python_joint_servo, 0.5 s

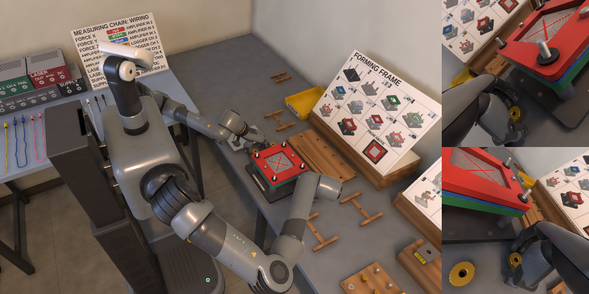R joints 35 56 -45 102 70 -51 -10, 594 -174 16, 0 0 -100, 63 78 0, 42, tips 17 18 123, 26 74 125, 6 78 124, -15 74 121. L joints 18 48 -49 125 14 -72 55, 493 111 16, 0 1 -100, -98 20 0, 44, tips 17 -17 123, 26 -76 124, 6 -78 124, -15 -73 121. Torso joints 603. Base. Camera 37 -649 1014, 25 63 -74, 92 -40 -3
right.servo_j([0.603, 0.984, -0.786, 1.777, 1.218, -0.887, -0.176])
right.gripper.move(0.042)
right.move_thumb(0.017, 0.018, 0.123)
right.move_index(0.026, 0.074, 0.125)
right.move_middle(0.006, 0.078, 0.124)
right.move_ring(-0.015, 0.074, 0.121)
left.servo_j([0.316, 0.835, -0.864, 2.187, 0.241, -1.260, 0.960])
left.gripper.move(0.044)
left.move_thumb(0.017, -0.017, 0.123)
left.move_index(0.026, -0.076, 0.124)
left.move_middle(0.006, -0.078, 0.124)
left.move_ring(-0.015, -0.073, 0.121)
torso.move(0.603)
base.move(0.000, 0.000, 0.000)

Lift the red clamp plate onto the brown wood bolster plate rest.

right.servo_j([0.654, 1.046, -0.728, 1.835, 1.361, -0.962, -0.323])
right.gripper.move(0.037)
right.move_thumb(0.017, 0.020, 0.123)
right.move_index(0.026, 0.074, 0.124)
right.move_middle(0.006, 0.077, 0.125)
right.move_ring(-0.015, 0.075, 0.121)
left.servo_j([0.390, 0.989, -0.803, 2.301, 0.481, -1.155, 0.704])
left.gripper.move(0.029)
left.move_thumb(0.017, -0.025, 0.122)
left.move_index(0.026, -0.074, 0.124)
left.move_middle(0.006, -0.076, 0.124)
left.move_ring(-0.015, -0.075, 0.121)
torso.move(0.605)
